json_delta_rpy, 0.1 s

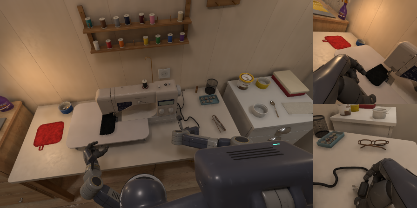R 571 -27 770, 59 7 -81, 11 -99 0, 27, tips 15 17 124, 15 76 125, 6 43 75, -10 40 66, -22 39 60. L 378 463 952, 81 -34 -47, -39 -92 1, 32, tips 16 -14 125, 15 -79 126, 7 -44 74, -10 -41 66, -22 -39 59. Base. Camera -22 157 1749, 64 2 -77, -1 -100 -4

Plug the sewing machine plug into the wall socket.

{"right": {"grip": 0.26, "thumb": {"thumb_x": 0.0, "thumb_y": 1.1, "thumb_z": 0.0}}}
